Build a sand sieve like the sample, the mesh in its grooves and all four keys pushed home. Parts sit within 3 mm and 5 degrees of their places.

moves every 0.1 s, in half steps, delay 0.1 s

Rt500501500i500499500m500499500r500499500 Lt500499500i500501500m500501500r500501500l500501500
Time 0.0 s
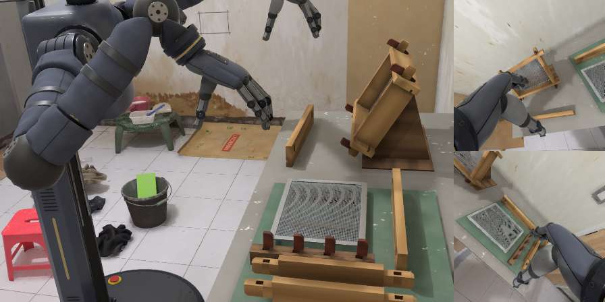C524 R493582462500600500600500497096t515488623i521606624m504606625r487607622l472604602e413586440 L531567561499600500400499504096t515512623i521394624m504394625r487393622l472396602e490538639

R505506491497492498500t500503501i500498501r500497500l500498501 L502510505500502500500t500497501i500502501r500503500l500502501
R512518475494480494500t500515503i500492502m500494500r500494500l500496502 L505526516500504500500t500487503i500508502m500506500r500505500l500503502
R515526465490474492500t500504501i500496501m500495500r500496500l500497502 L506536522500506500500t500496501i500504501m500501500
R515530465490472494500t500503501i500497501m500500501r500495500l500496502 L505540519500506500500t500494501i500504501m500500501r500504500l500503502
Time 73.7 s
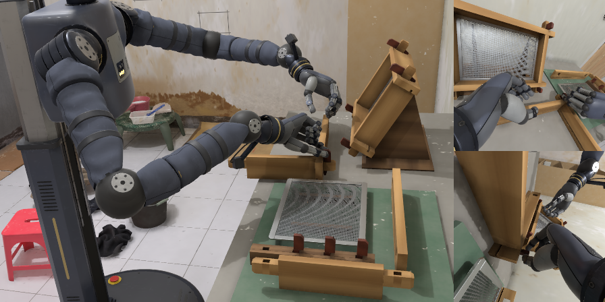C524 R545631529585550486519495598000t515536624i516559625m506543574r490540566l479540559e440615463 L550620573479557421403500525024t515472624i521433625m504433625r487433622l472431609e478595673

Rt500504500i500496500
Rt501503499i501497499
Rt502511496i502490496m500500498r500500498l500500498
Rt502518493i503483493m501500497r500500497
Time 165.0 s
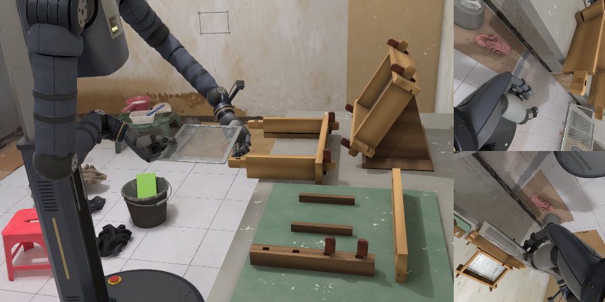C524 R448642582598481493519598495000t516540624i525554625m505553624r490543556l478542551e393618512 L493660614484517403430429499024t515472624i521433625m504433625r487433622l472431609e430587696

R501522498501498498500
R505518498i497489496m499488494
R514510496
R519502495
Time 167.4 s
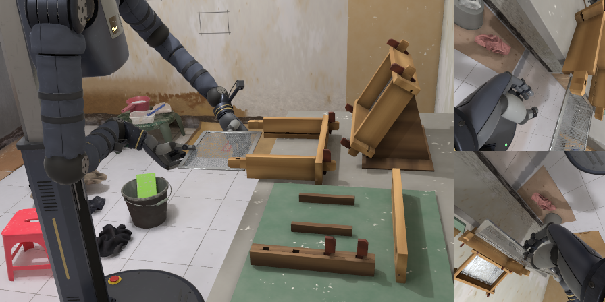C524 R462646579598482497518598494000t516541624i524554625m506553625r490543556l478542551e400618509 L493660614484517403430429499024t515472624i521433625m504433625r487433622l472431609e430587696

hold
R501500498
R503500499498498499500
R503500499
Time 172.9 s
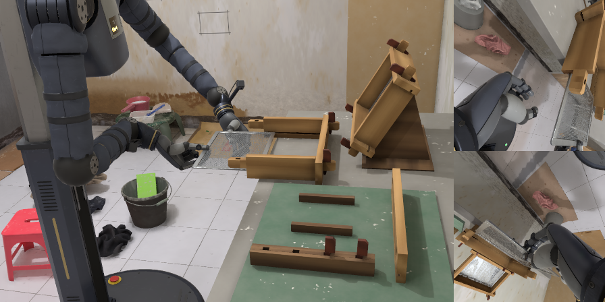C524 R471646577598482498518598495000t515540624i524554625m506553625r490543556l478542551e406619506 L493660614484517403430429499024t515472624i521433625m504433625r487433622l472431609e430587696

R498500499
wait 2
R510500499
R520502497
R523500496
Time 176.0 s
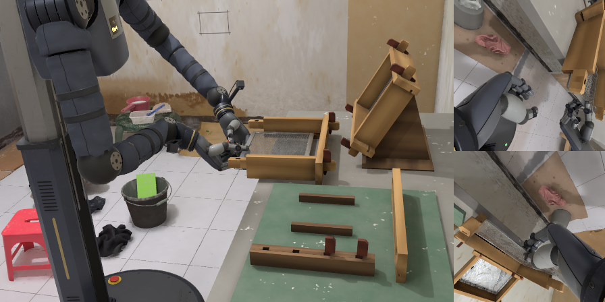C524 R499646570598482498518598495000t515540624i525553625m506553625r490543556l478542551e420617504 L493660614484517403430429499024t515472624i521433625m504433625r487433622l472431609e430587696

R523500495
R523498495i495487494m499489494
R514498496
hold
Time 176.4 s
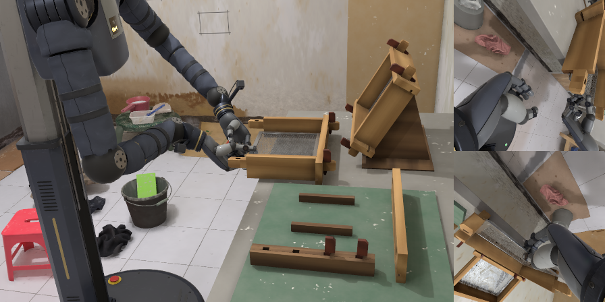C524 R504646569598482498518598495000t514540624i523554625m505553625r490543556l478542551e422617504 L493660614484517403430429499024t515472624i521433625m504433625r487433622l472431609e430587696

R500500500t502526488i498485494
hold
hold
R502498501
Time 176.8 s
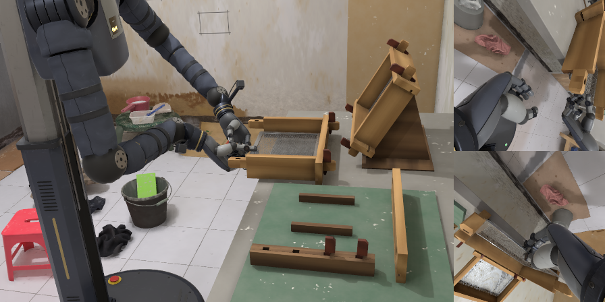C524 R504646569598482498518598495000t515540624i526553625m504553625r490543556l478542551e422617504 L493660614484517403430429499024t515472624i521433625m504433625r487433622l472431609e430587696

R503498499
R505498498
R506500497
R506500497
R506500497
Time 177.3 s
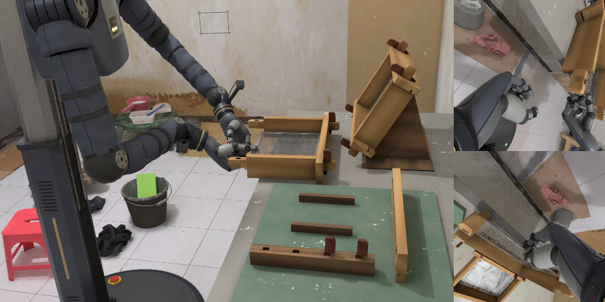C524 R505646569598482498518598496000t515540624i526553625m504553625r490543556l478542551e423617504 L493660614484517403430429499024t515472624i521433625m504433625r487433622l472431609e430587696

R505500498
hold
hold
Rt500526488m501490495
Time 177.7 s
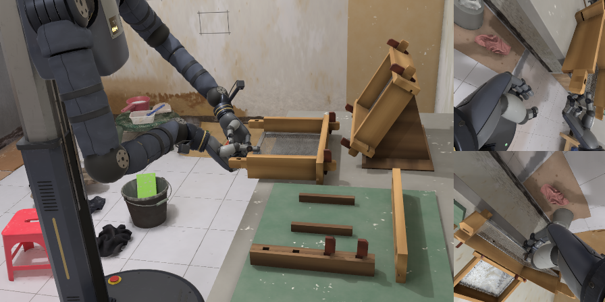C524 R506646569598482498518598496000t515540624i526553625m504553625r490543556l478542551e423617504 L493660614484517403430429499024t515472624i521433625m504433625r487433622l472431609e430587696

Rt500513495i497494497m501495498
Rt500499500i500501500m499500500
Rt500498500i500502500m499501500
Rt500497500i501502500m499503500
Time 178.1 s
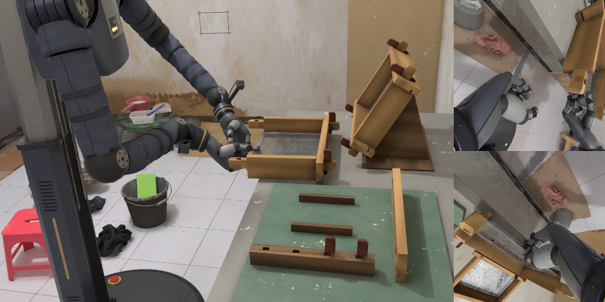C524 R506646569598482498518598496001t515538625i526554626m505554625r490543556l478542551e423617504 L493660614484517403430429499024t515472624i521433625m504433625r487433622l472431609e430587696

Rt500497500i500503500m499504500
Rt500492500i501510500m500509500r500498502l500499502
Rt500492500i499512500m501509500r500499503l501497503
Ri498508500m502506500r500500505l501498505
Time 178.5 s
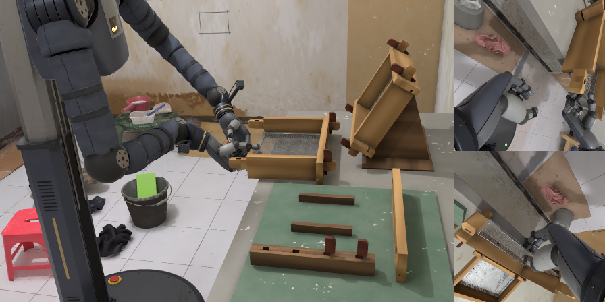C524 R506646569598482498518598495017t515531624i526564626m504563625r490541558l478540553e424617504 L493660614484517403430429499024t515472624i521433625m504433625r487433622l472431609e430587696

Ri498502500r500499506l500499503
Rr500499503l500500502
Ri499498500r500500502l500500502
Rr500500502
hold
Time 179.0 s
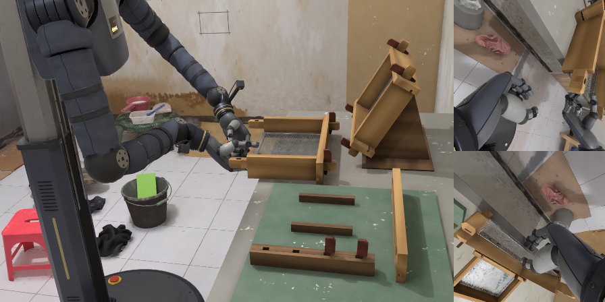C524 R506646569598482498518598495022t515528624i524565626m506565625r490541563l478539557e424617504 L493660614484517403430429499024t515472624i521433625m504433625r487433622l472431609e430587696

Rr500500502l500500502
Rr500500502
R496500500 L508494507502504497500
R491500500r500499501l501500501 L519486515505508491500
R488500500 L526478523507510488500
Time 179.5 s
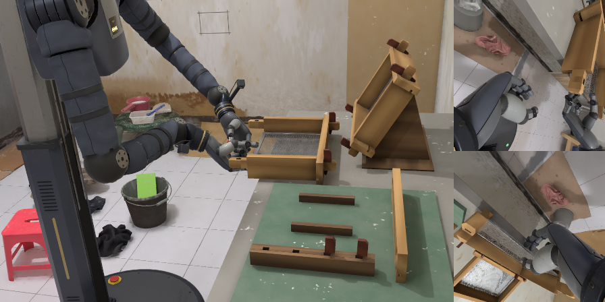C524 R505646569598482498518598495021t515528624i523565626m506565625r490541566l478539559e423617504 L494659615483518403428430500024t515472624i521433625m504433625r487433622l472431609e430587696

R487500499 L526476528507510488500
R486502501 L526476528507512488500
R486500501 L525478525507512488500
R486500501 L531478515505510487500
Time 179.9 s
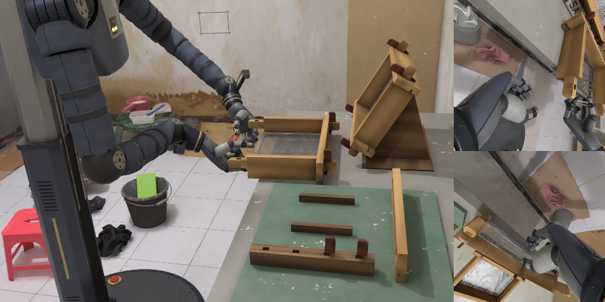C524 R503646569598482498518598495021t515528624i523565626m506565625r490540566l479539560e422617503 L499655621477525406422437503024t515472624i521433625m504433625r487433622l472431609e432583698

R486500501 L534480501504508489500
R487500502 L536478493506506490500
R488500500 L533476493506506490500
R487500499 L535472494505506491500
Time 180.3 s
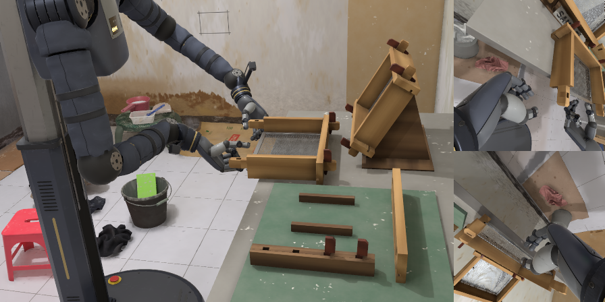C524 R500646569598482498518598495021t515528624i523565626m506565625r490540566l479539560e420617503 L506650621474531409417444505024t515472624i521433625m504433625r487433622l472431609e436582698

R487500499 L536472493505506491500
R487500502 L530476487505504491500
R487502502e499500497 L522482478503504495500
R486502501 L516486468
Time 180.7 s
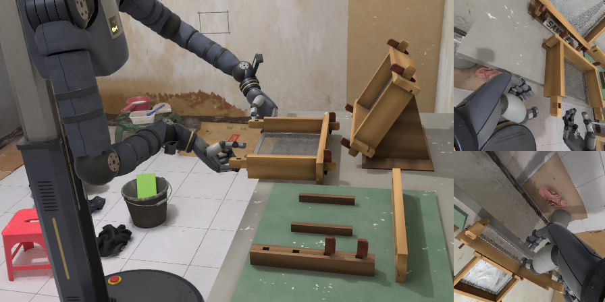C524 R497646569598482498518598495021t515528624i523565626m506565625r490540566l479539560e418617503 L513645619472536411414449506024t515472624i521433625m504433625r487433622l472431609e441580697

R487500499 L514490462501500498500
R488500500 L508494468
L502498485
hold
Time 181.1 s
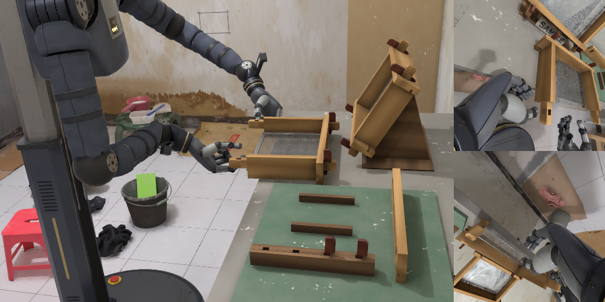C524 R494646569598482498518598495021t515528624i523565626m506565625r490540566l479539560e418617502 L515643612472537411414450507024t515472624i521433625m504434625r487433622l472431609e445581695

hold
hold
L500500500
L497498496
L497496494
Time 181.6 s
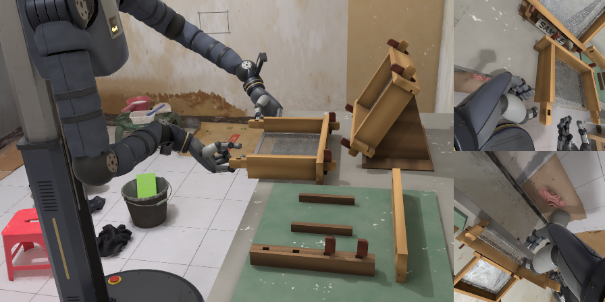C524 R494646569598482498518598495021t515528624i523565626m506565625r490540566l479539560e418617502 L515643613472537411414450506024t515472624i521433625m504434625r487433622l472431609e445581695

L497496494
L498498492
L498498492
L497498489
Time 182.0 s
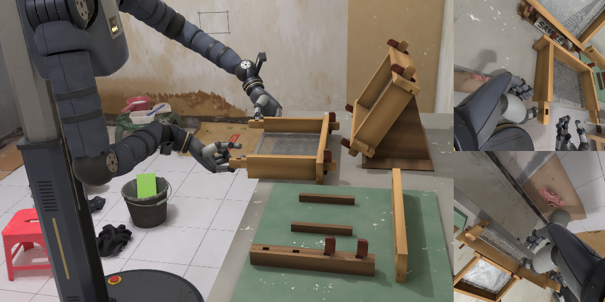C524 R494646569598482498518598495021t515528624i523565626m506565625r490540566l479539560e418617502 L515643611472537411414450506024t515472624i521433625m504434625r487433622l472431609e445580695

L498498492
L499498493
L500498496
hold
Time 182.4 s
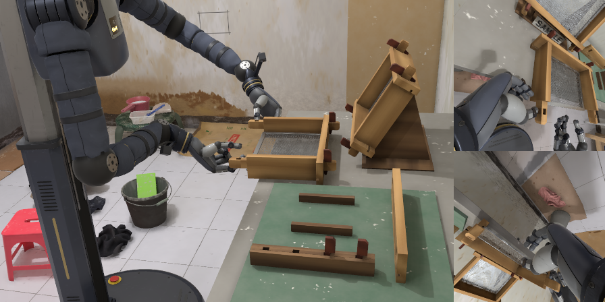C524 R494646569598482498518598495021t515528624i523565626m506565625r490540566l479539560e418617502 L515642610472537411414450506024t515472624i521433625m504434625r487433622l472431609e446580695

hold
L499500497
L498500495
L498500495
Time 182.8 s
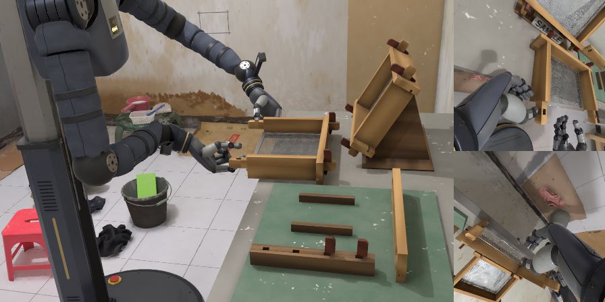C524 R494646569598482498518598495021t515528624i523565626m506565625r490540566l479539560e418617502 L514642609472537411414450506024t515472624i521433625m504434625r487433622l472431609e446580695

L498500495t500501500
hold
hold
hold
R500458496502506508500i500501500m501501500 L500500500t500500501
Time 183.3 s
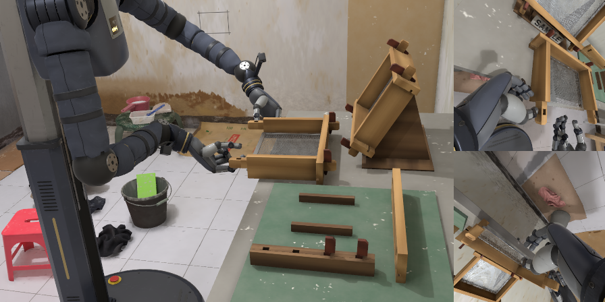C524 R494646569598482498518598495021t515528624i523565626m506565625r490540566l479539560e418617502 L514642608472537411414450506024t515473624i521433625m504434625r487433622l472431609e446581694

R502418492505514516500t500499500 L501500503
R502404492505516519500 L500500504
R502410492508516518500t500499500m500501500 L500500504
R506428485512512516500 L502500505
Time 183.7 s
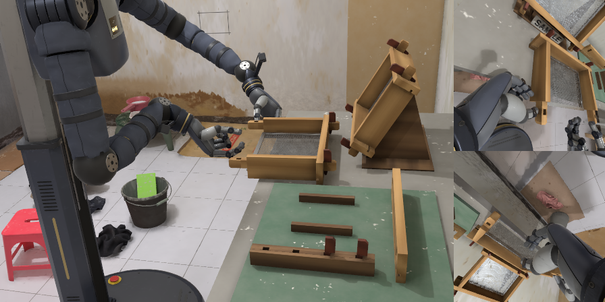C524 R495631568599494489506600498023t515528624i524566626m507566625r490540566l479539560e418618506 L514642609472537411414450507024t515473625i521433625m504434625r487433622l472431609e446581694

R509448475517510514500 Lt500500499
R514468467525508509500 L501500503
R518482464530506508500t500499500i500501500 L501500503
R517488461533506507500 L500500504
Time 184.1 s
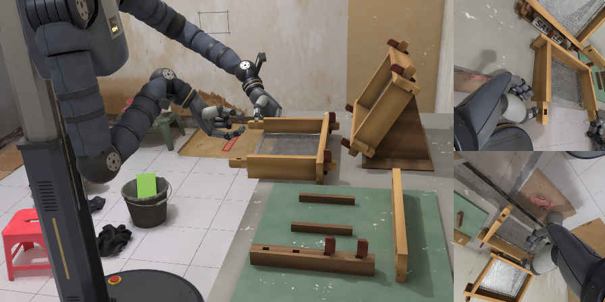C524 R497622563598505483497599510024t515527624i524566626m507567625r490540566l479539560e418618505 L515642609472536411414450507024t515472624i521433625m504434625r487433622l472431609e446581695

R516488463533506507500 L500500504
R517490461533504507500 L502500505
R518490460533504507500m500501500 L502500505
R518488460533504507500 L500500504
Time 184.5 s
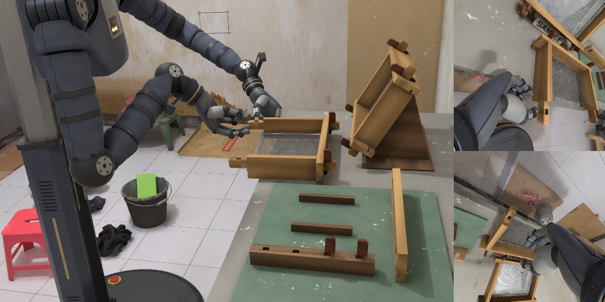C524 R501619553597516481491592537025t515527624i524567626m507567625r490540566l479539560e416616495 L515642611472537411414450506024t515473624i521433625m504434625r487433622l472431609e445580695

R518488460533504507500t500499500i500501500 L498498503
R518490460531504506500 L500498504
R516490459531504506500 L501500503
R517490457533506507500 L501502503
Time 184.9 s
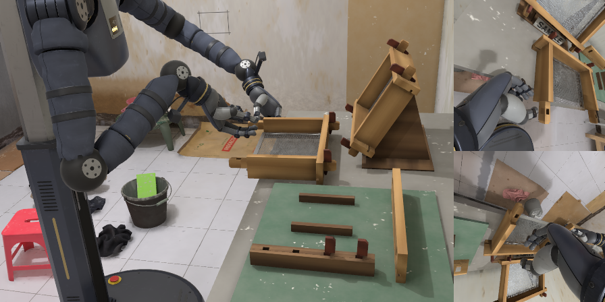C524 R505617545595526483488580558027t515526624i524568626m507568625r490540566l479539560e415612486 L515642612472537411414450506024t515473624i521433625m504434625r487433622l472431609e445580695

R520490456533504507500 L499502502
R518490455533504507500 L500500504
R516490454533504507500
R517492457533504507500e485476462 L503500504
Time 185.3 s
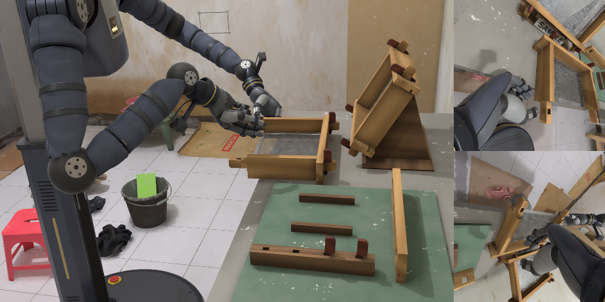C524 R508616536593534487487565575027t515526624i524568626m507568625r490540566l479539560e413608478 L515642612472537411414450506024t515473624i521433625m504434625r487433622l472431609e445580695

R519492458533504507500t500499500i500501500m500501500e486478467 L501500503
R519492458531504506500 L501500503
R517492457531504506500 L500500504
R516492459532504508500 L500500504
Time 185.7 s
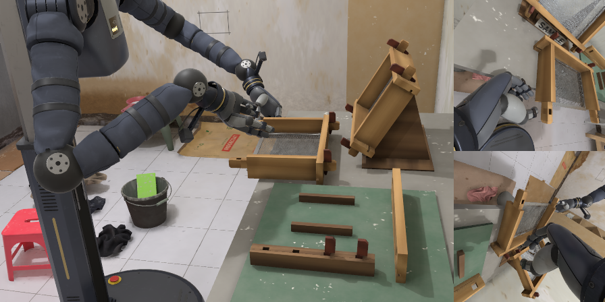C524 R512614527591542494486544589028t515525624i524569626m507568625r490540566l479539560e410603470 L515642613472537411414450506024t515473624i521433625m504434625r487433622l472431609e444580695

R516492459533504507500 L498500503
R516492459533504507500 L498502503
R516494459533506507500t500499500m500501500e491488488 L498502503
R518492455532506508500e496494495 L498500503
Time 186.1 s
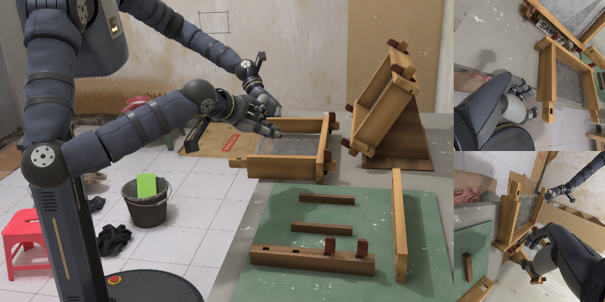C524 R516613518588548502487520597029t515525624i524569626m507569625r490540566l479539560e408597463 L515643614472537411414450506024t515473624i521433625m504434625r487433622l472431609e444580696

R520492456529508509500i500501500e501496498 L498498503
R523494462521516512500e508498498 L498500503
R525496471513524514500t500499500i500501500m500501500 L497502505
R525496475509526516500
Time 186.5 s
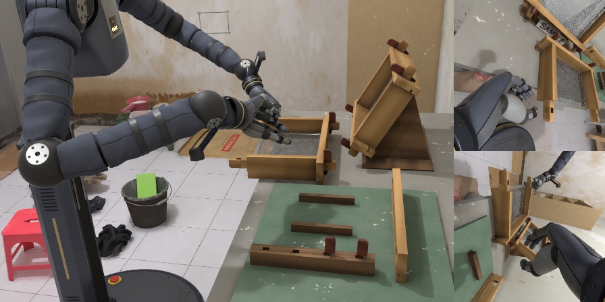C524 R520611509584554506494499600030t515524624i524569626m507569625r490540566l479539560e409596462 L514643614472537411414450506024t515473624i521433625m504434625r487433622l472431609e444580696

R525496475508526518500i500501500 L500502504
R525496475510528519500 L498502503
R523496474511528517500t501499500i500501500m500501500
R523496474509526516500 L499500502
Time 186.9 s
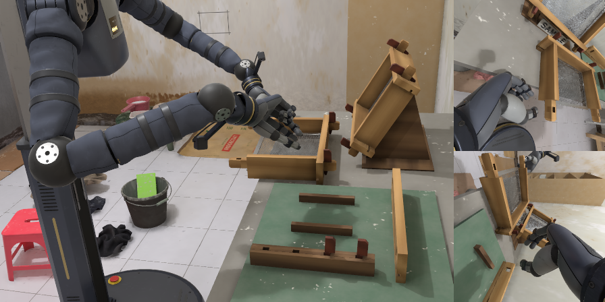C524 R526611503575566492518492598032t514524624i524571626m507570625r490540566l479539560e415597463 L514643615472537411414450506024t515473624i521433625m504434625r487433622l472431609e443580696

R526496473508526518500t500498500i500501500m500501500 L500500504
R527498476508526518500t500499500
R526498478510528519500t500499500i500501500m500501500 L498500503
R525498475510528519500 L497500505
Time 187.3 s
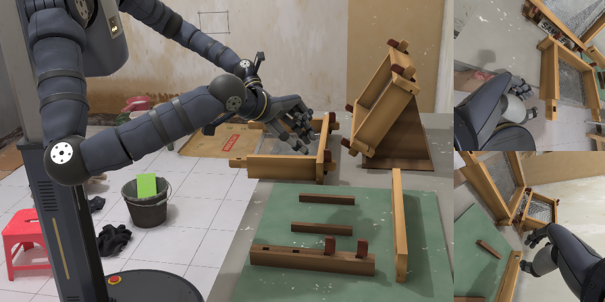C524 R531611497564575484535489593034t515522624i524571626m507571625r490540566l479539560e420597464 L514643616472537411414450506024t515473624i521433625m504434625r487433622l472431609e443580696

R525498475509526516500t500499500i500501500 L497500505
R523496474509526516500 L497500505
R522494473508526518500t500499500i500501500m500501500 L497500505
R523494471508526518500
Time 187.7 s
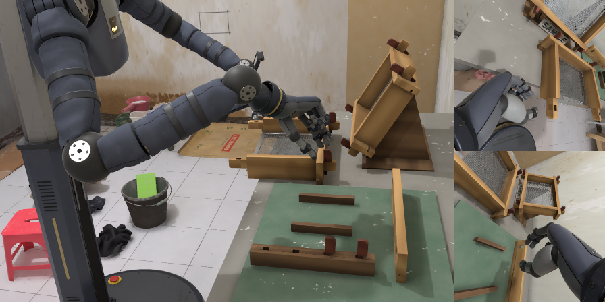C524 R536611492549584479555489583036t515521624i524572626m507572625r490540566l479539560e428597467 L513643617472537411414450506024t515473624i521433625m504434625r487433622l472431609e442580697

R524496472508528518500t500499500m500501500 L501500503
R526496473510528519500 L501502503
R527496472511526517500t500499500i500501500m500501500 L498502503
R528498470509526516500t500499500
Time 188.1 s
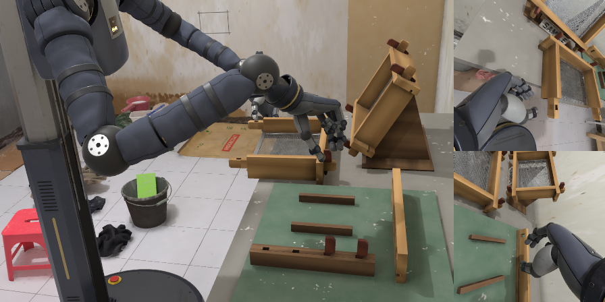C524 R541610486532592476572493569037t515521624i524573626m507573626r490540566l479539560e437595469 L513643618472537411414450506024t515473624i521433625m504434625r487433622l472431609e442580697

R528500470509526516500t500499500 L498500503
R530502471510528515500 L498500503
R532508475509530512500 L497500505
R530512478509530505500 L498500503
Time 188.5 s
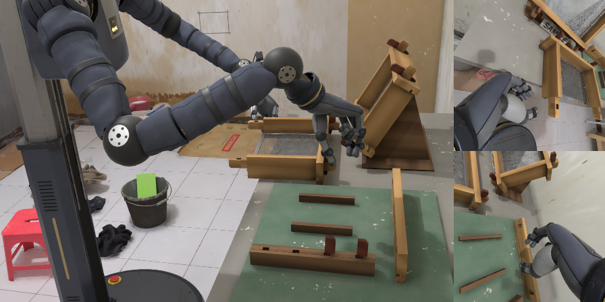C524 R547611479514597479586499551039t515520624i524574626m507574626r490540566l479539560e449591472 L513644619472537411414450506024t515473624i521433625m504434625r487433622l472431609e441580697

R529514480509530500500 L498502503
R529516480511532501500 L498500503
R531518481511532501500 L498500503
R532520483509532500500 L499500506
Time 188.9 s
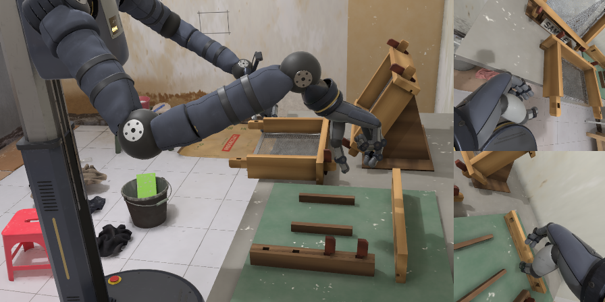C524 R553614475507598484595498532039t515520624i524574626m507574626r490540566l479539560e452591475 L512644619472537411414450506024t515473624i521433625m504434625r487433622l472431609e441580698

R532518483509532500500 L499502506
R532516483511532501500 L499500506
R533516482511532501500
R533516482509532500500 L498500503
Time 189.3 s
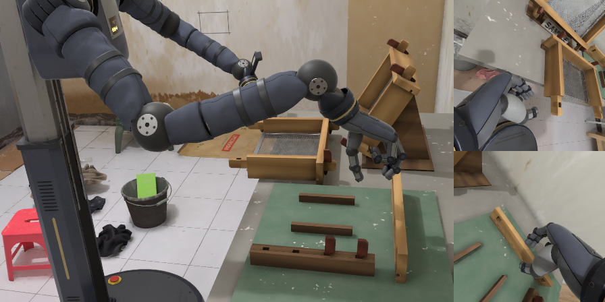C524 R560618472503600491600498508039t515520624i524574626m507574626r490540566l479539560e458589480 L512644621472537411414450506024t515473624i521433625m504434625r487433622l472431609e440579698

R531516481509532500500 L498500503
R532516479509532500500 L500500504
R531516481509530500500 L498500503
R517510489505518498500
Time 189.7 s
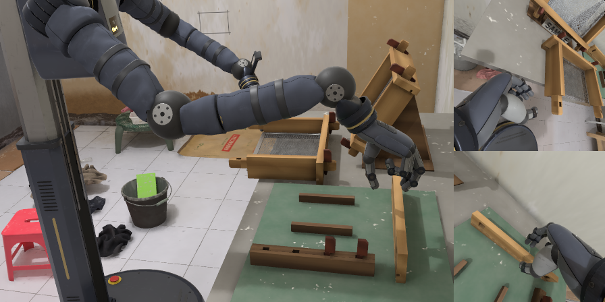C524 R567622468500600498599500484039t515520624i524574626m507574626r490540566l479539560e466585485 L512644621472537411414450506024t515473624i521433625m504434625r487433622l472431609e440579698

R505504496
hold
R500500500500500500500
hold
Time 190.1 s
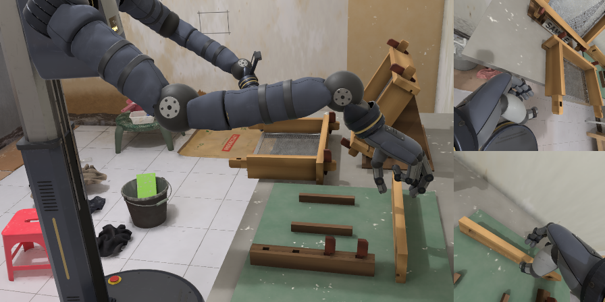C524 R569623467501600501597500476039t515520624i524574626m507574626r490540566l479539560e468583486 L512644622472537411414450506024t515473624i521433625m504434625r487433622l472431609e440579698

hold
R501512498t500501500i500498500m500499500
R499524497t501506499i500496499m499497499r500500499l500500499
R499528497t500503500i500496500m500496500r499500500l500500499
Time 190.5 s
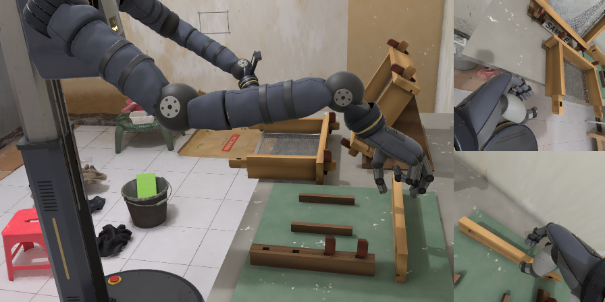C524 R569624467500600501597500476039t515520624i524574626m507574626r490540566l479539560e468583486 L512644622472537411414450506024t515473624i521433625m504434625r487433622l472431609e440579698

R502528497t500504499i500497499m500497499r500500499
R503528499t501510498i499494499m500495499r500501498l500500498
R502528501t500499500i500499500m500499500r500500501l500500501
R500530500t500503500i500498500m500498500r500501500l501500500
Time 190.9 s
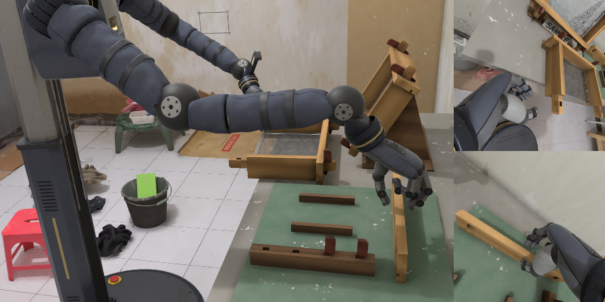C524 R570631466500600501597500476027t515526623i523568625m506569625r490540565l479539558e468583487 L512644621472537411414450506024t515473624i521433625m504434625r487433622l472431609e440579698

R499526502t499498502i501501501m500499501r500500501l500500501
R497516501t500505500i500498500m500498500
Rt500499500i500500501m500500501l500500501
R500500500t500498500
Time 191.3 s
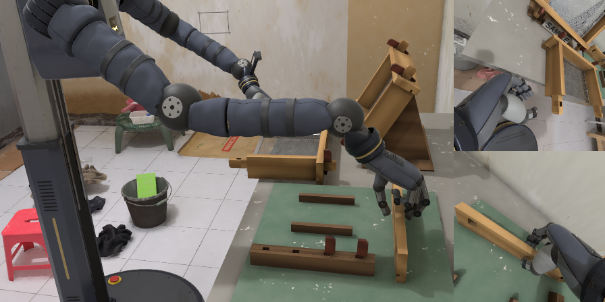C524 R570636466500600501597500476024t515528624i524567625m506567625r490540566l479539559e469584488 L512644621472537411414450506024t515473624i521433625m504434625r487433622l472431609e440579698

Ri500501500
Rt500503501i500494500m500495500
Rm500494499
Rt500505500i500494499m500494499
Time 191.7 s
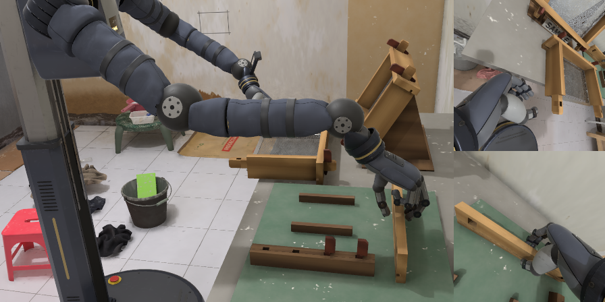C524 R570636466500600501597500476024t515527624i524566626m506567626r490540566l479539560e469583488 L512644622472537411414450506024t515473624i521433625m504434625r487433622l472431609e440579698

Rt500506500i500498500m500494500
Rt500505500
Rt500501500i500499500m500500499
Rt501509497i499495498m500496497r500500499l500500499
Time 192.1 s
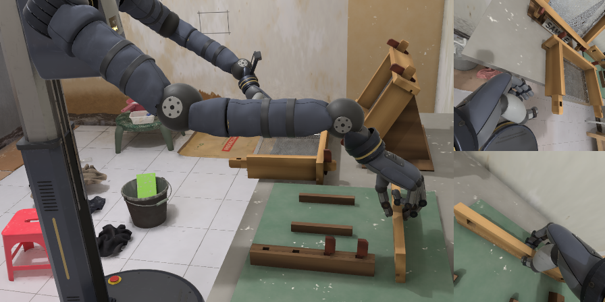C524 R570636466501600501597500476014t515532625i524562626m507560626r490540566l479539560e469583488 L512644622472537411414450506024t515473624i521433625m504434625r487433622l472431609e440579698

Rt502517494i498491497m499492496r500500497l500500497
Rt502523491i498489496m499489495l501500497
Rt502521491r500500497
Rt502521492i499488496m499488495r500500497l501501498
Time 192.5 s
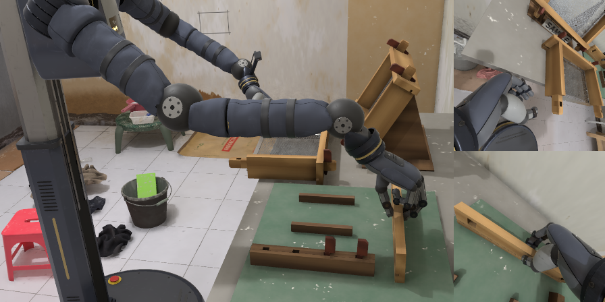C524 R570636466500600501597500476011t515535624i523560625m506560625r490540563l479539557e469583488 L512644621472537411414450506024t515473624i521433625m504434625r487433622l472431609e440579698

Rl501500498
Ri498488496r500500497l500500498
Rm500489495l500500498
Rr500501497l500500498
hold
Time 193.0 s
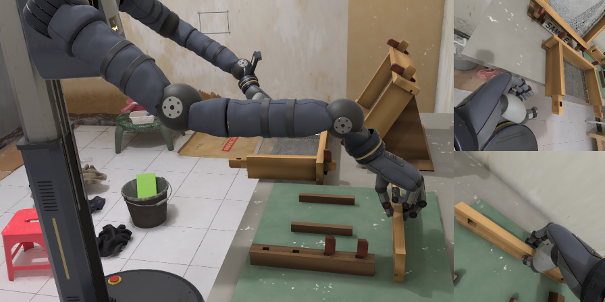C524 R570636466500600501597500476010t515534624i524560625m506560625r490541558l479540553e469583488 L512644621472537411414450506024t515473624i521433625m504434625r487433622l472431609e440579698

Rl500501498
Rr499501498
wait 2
R498466499r500502499l500501499
R496434500
